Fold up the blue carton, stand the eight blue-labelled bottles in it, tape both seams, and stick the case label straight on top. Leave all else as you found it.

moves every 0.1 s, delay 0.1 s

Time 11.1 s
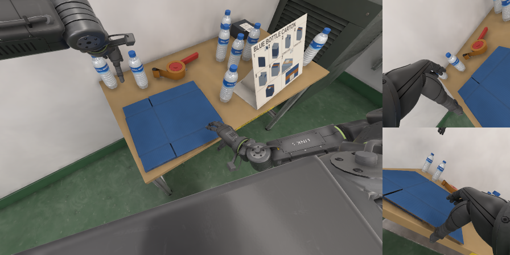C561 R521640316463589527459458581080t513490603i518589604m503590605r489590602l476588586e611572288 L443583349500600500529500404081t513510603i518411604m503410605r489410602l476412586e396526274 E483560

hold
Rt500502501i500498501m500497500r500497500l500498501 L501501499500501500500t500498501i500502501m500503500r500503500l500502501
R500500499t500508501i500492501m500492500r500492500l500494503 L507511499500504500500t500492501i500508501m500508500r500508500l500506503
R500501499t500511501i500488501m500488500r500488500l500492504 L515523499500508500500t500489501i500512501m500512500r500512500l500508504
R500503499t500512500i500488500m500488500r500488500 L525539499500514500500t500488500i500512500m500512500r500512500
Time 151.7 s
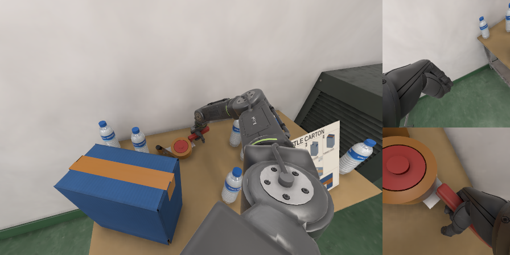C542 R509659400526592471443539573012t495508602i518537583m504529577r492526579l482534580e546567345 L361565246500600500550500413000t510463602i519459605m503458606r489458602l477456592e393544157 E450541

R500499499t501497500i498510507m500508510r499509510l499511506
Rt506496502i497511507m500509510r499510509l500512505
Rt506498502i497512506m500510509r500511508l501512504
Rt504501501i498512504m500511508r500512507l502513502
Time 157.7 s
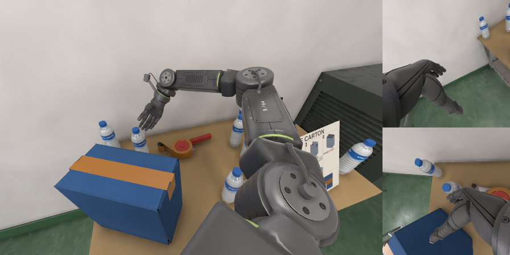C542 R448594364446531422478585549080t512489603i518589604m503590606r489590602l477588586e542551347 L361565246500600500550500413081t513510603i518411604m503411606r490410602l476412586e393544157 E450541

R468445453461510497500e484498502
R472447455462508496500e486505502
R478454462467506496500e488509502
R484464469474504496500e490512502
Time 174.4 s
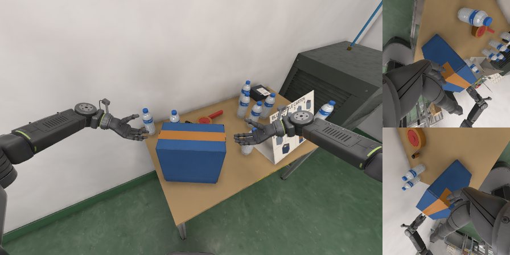C548 R548614351402482511483598502080t512489603i518589604m503583606r489590602l477588586e612576274 L449614357599483499483401500070t513510603i518411604m503445605r490410602l476412586e390573285 E501547

Rm500487500
Rm500488500
Rm500489500
Rm500489499
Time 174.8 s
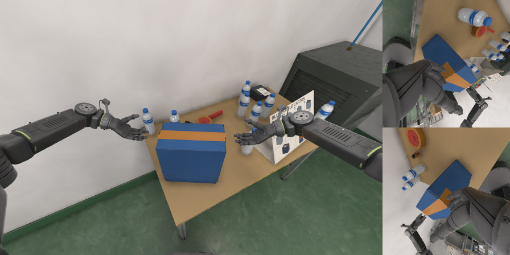C548 R548614351402482511483598502075t512489603i518589604m503565606r489590602l477588586e612576274 L449614357599483499483401500070t513510603i518411604m503445605r490410602l476412586e390573285 E501547

Rm500491499
hold
hold
hold
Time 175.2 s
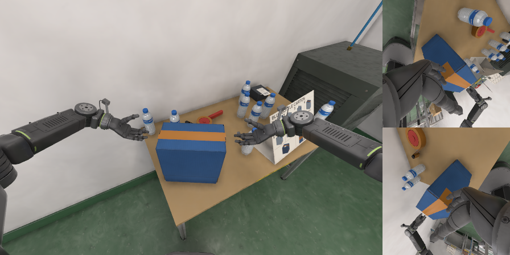C548 R548614351402482511483598502070t512489603i518589604m503555605r489590602l477588586e612576274 L449614357599483499483401500070t513510603i518411604m503445605r490410602l476412586e390573285 E501547

R497514500 L504514499e507514503
R495529501 L508529500e514523506
R493544502e482528509 L512544500
R493550503 L513551501
R492554503 L514554501
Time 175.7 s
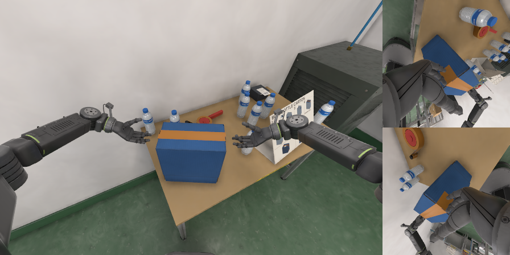C548 R547621352402482510482598502070t512489603i518589604m503555605r489590602l477588586e609580276 L451621357599483499483401500070t513510603i518411604m503445605r490410602l476412586e393578286 E501547

R492554502e470534510 L514554500
R491549502e469531510 L514549499
R490542501e470526509 L514541499
R489528500 L514527499
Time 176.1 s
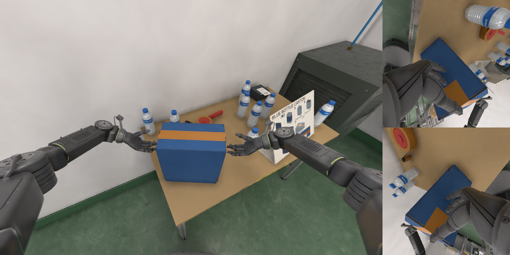C548 R544638353402482510482598502070t512489603i518589604m503555605r489590602l477588586e600590278 L455638358598482499482402500070t513510603i518411604m503445605r490410602l476412586e403588289 E501547

R488515500 L514514499
R488505499 L514505498e508508500
R488501499 L512501498e505506498
R491499499 L509499498
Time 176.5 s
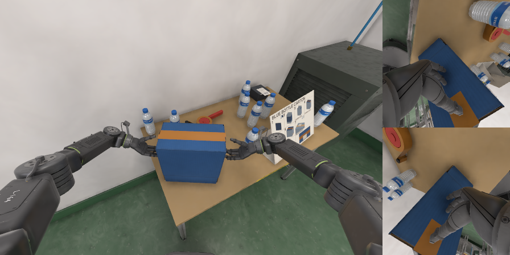C548 R540646353402482510482598502070t512489603i518589604m503555605r489590602l477588586e595595280 L460646358598483499483402500070t513510603i518411604m503445605r490410602l476412586e409592291 E501547

R495497499 L506498497
R497491497502500500500r500501500 L507491496502500499500
R499483494506500501500 L508483493506500498500r499500500
R502479488516500502500r500499500 L509479488516500496500e476503479
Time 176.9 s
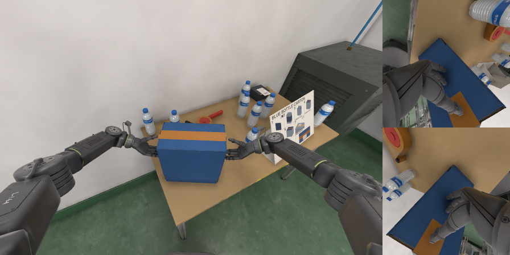C548 R539646353402484510484599502070t512489603i518590604m503555605r490591602l477588586e595595280 L461646357599484499484401500070t513510603i518411604m503445605r490409602l476412586e409593290 E501547

R504478483526499503500i499497501r500496501 L509477484526500494500e474510471
R504478480534498503500 L508478480534501493500r500505502
R504479479538498503500 L508478479537501493500r500506502
R504479480539498503500 L508478480539502493500
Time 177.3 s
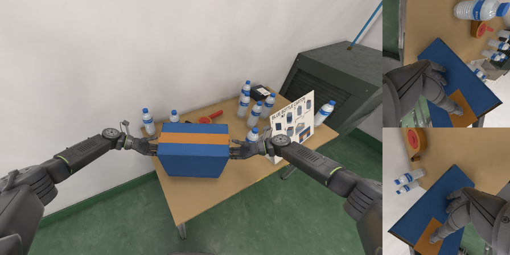C548 R541639349402482506484595525071t512489603i518591603m503555605r490591602l477588586e603594272 L463640353598482494481405477070t513510603i517410604m503445605r489405600l476412586e400594282 E501547

R504480480539498504500i500498501r500498501e507518467 L508479480539502492500
R505481480539496504500e500523468 L508481480539504492500r501504502e499523472
R505483479539494504500e493527472 L507484479539505491500
R505486479540492504500e489525479 L506487478539508491500
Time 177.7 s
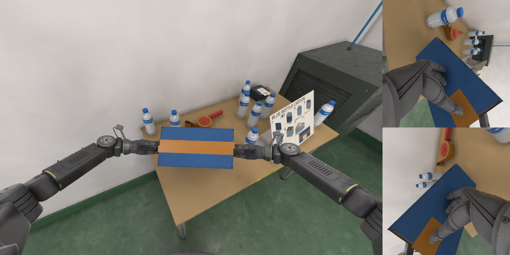C548 R544633343402481495482575563071t512489603i518591604m503555605r490591602l477588586e607598261 L464633347597481484475424439070t513510603i517410604m503445605r489406601l476412586e394598272 E501547

R505489478539490505500e486523486 L505489478538510491500
R505490478539488505500e481524490 L505490479538511491500r500504501
R505491478539487504500 L505490479538512491500
R505491478539487503500 L505490479539512492500
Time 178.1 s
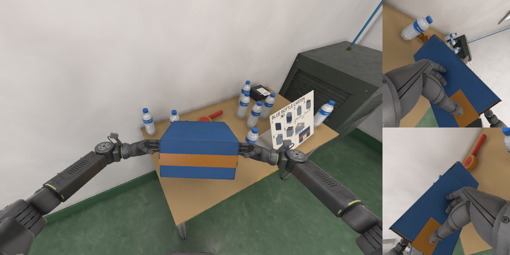C548 R547630336404485478474541587070t512489603i518590604m503555605r490590602l477588586e604605254 L465630341593485467464458417070t513510603i517411604m503445605r489407601l476412586e397605266 E501547

R504492479538487502500r499500500 L505490479539513493500r501501501
R503493482538486500500r500501500e490505511 L503492482538514495500i501499500r501500500
R501495485538485497500e491501517 L502494485538515498500e512502514
R500497488537484495500e496494521 L501497488538516500500i500499500r502498500e510497518
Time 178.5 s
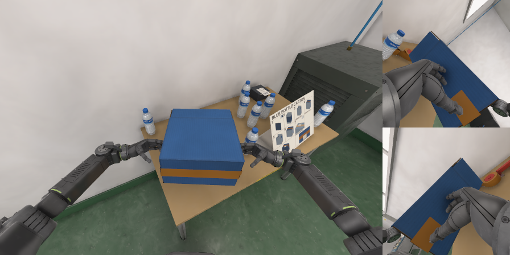C548 R550628330407497462462501593070t512489603i519590604m503555605r489590603l477588586e600609254 L465628334588498452452498412069t513510603i517411604m503445605r488409602l476412586e401609265 E501547

R499498490537484493500e505483524 L501498490538516502500r502498500
R498499490537484492500e515471526 L500498490538516503500
R499499490537484491500i499504498r500501499e519464526 L501499489538516504500r502497499e500488518
R500503491537485490500i499507497e516465525 L501502490538516506500i500496499r502496499e495481520
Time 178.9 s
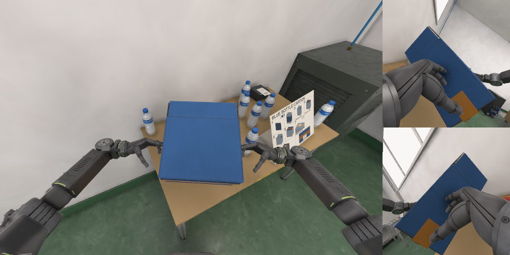C548 R551628326415521453448468579067t512489603i518584606m503555605r490588603l477588586e602605259 L463628331580522444440531427068t513510603i518414605m503445605r488410602l476412586e402608269 E501547

R500509494536486488500i499509497r500504499e509471523 L501509493537515508500r502495498e494478522
R500522501535487484500i500511496r500505499e500482521 L501522500536514511500r502494498e501482522
R500534507533488480500e493492520 L501534507535513515500i499494498e507486523
R499544512533489478500r500503499e488500519 L502544512535511518500e511490522
